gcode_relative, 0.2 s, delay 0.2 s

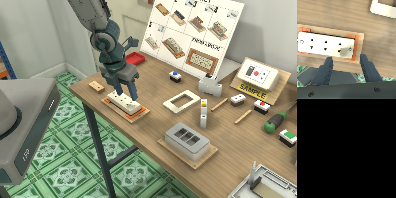R 394 199 94, 11 15 -98, 85 -53 1, 50. Camera 551 -530 636, -10 79 -61, 99 6 -9

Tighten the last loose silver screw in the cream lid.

G91 G1 X-6.1 Y-3.9 Z13.4 A3.3 B-2.4 C0.2 S49.8
